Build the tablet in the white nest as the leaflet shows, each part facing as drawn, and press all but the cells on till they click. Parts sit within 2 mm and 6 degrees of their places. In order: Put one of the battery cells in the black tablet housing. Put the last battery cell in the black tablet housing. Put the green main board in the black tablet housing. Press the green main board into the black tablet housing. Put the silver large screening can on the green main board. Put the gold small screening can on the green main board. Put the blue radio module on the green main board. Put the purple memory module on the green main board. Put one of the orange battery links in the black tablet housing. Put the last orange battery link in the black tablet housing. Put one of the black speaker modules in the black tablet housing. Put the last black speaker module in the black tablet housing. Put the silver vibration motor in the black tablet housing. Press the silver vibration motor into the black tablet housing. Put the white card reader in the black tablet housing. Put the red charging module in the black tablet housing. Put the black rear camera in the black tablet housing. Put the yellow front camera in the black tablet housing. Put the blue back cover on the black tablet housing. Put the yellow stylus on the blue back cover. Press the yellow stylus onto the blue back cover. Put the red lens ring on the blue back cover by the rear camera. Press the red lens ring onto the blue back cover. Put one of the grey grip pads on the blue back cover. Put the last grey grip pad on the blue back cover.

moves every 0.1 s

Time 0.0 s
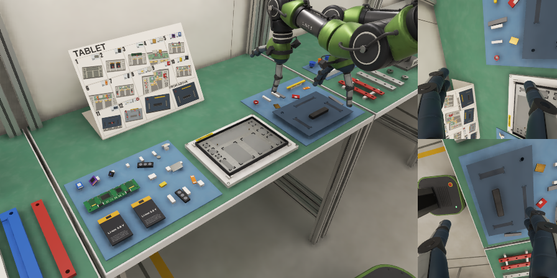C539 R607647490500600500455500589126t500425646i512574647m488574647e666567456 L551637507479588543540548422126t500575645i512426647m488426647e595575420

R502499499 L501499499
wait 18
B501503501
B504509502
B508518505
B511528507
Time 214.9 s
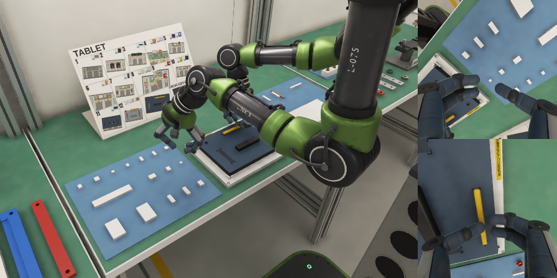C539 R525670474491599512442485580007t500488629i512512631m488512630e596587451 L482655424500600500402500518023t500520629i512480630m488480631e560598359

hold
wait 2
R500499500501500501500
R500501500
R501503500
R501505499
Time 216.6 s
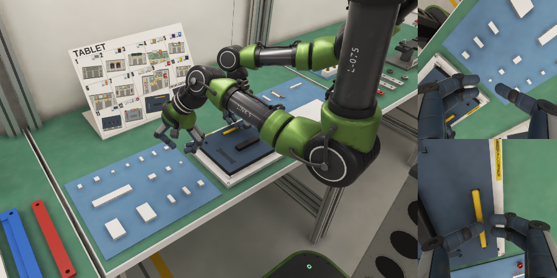C539 R524672474491599513442484580008t500487629i512512631m488512630e596587451 L482655424500600500402500518023t500520629i512480630m488480631e560598359

R502495499
R503490499
R506488506500503500500t500500501
R510489515499507499500t500498500i500503500m500503500
R517492527497513498500t500491499i500510500m500510500
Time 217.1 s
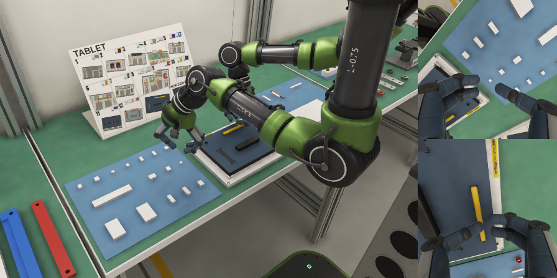C539 R526668476491599513445484582009t500486630i512512631m488512630e598588451 L482655424500600500402500518023t500520629i512480630m488480631e560598359

R522494537496518498500
R526496544495521498500
R527498547495522498500
R527499547494523498500
R527499547494523498500
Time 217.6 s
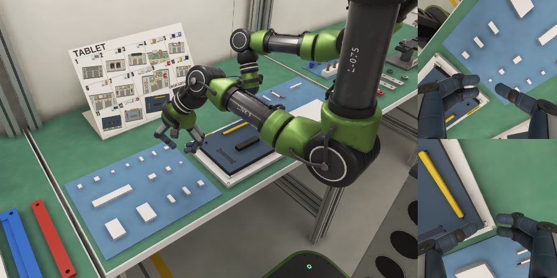C539 R536667494497600507471492595028t500477629i512522631m488521630e601587460 L483655424500600500402500518023t500520629i512480630m488480631e560598359

R527499547495523499500
R527499547495522499500
R526500544495521500500
R524500541495519500500
R520503533496516500500
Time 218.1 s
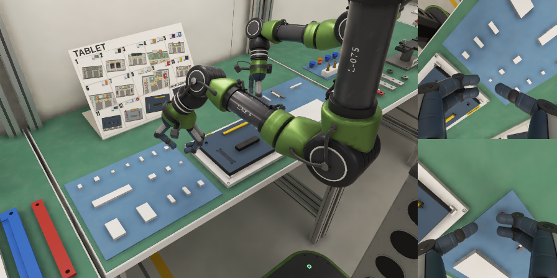C539 R547667513500600499503501600028t500477629i512522631m488522630e604583472 L483655424500600500402500518023t500520629i512480630m488480631e560598359

R516506526497513500500
R510510516499508500500
R505512508
R502510501
hold
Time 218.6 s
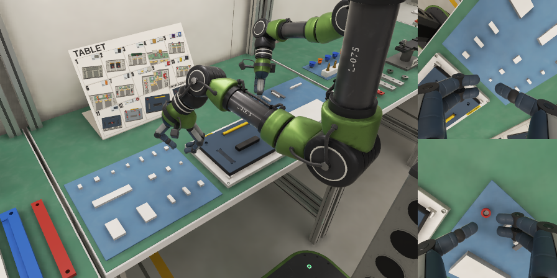C539 R551671520499600497515504599028t500477629i512522631m488522630e603579479 L483655424500600500402500518023t500520629i512480630m488480631e560598359

hold
hold
hold
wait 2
R501499498
hold
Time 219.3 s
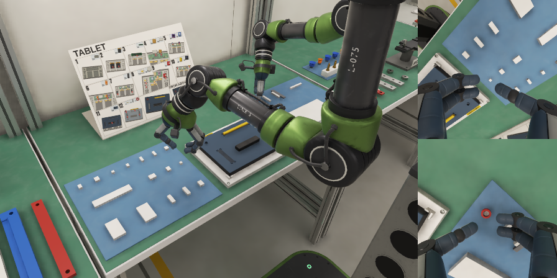C539 R551672520499600497514503599028t500477629i512522631m488522630e603579479 L483655424500600500402500518023t500520629i512480630m488480631e560598359

hold
hold
R500505498499501500500t500502500i500499500m500499500
R500511498t500502499i500498499
R500514498t500503500i500497500m500497500
R500512499t500501500i500499500m500499500
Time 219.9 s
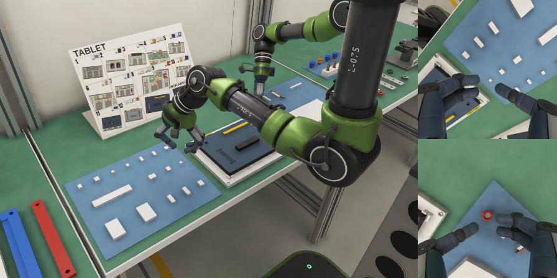C539 R550675520499600496515504599025t500478629i512520630m488521630e601576481 L483655424500600500402500518023t500520629i512480630m488480631e560598359

R501509499t500503499i500498499m500498499
R501506500t500504500i500495500m500495500
R501503499
Rt500504501
Rt500504501i500495500m500496500
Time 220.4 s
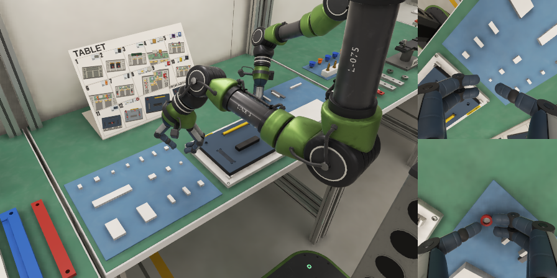C539 R550678520499600496515504599015t500483629i512515630m488515630e597571486 L483655424500600500402500518023t500520629i512480630m488480631e560598359

R501498498t500504500i500495500m500495500
Rt500505500i500495500
Rt500505500i500495500m500495500
Rt500505500i500495500m500495500
Rt500505500i500495500m500495500
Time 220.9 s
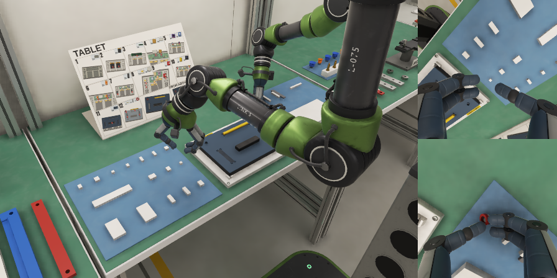C539 R550678520499600496515504599002t500490629i512509631m488509630e598572485 L483655424500600500402500518023t500520629i512480630m488480631e560598359

Rt500505500i500495500m500495500
Rt500502500i500499500m500499500
Rt500499500i500502500m500503501
Rt500493499i500507499m500509500
Rt500490499i500510499m500511500
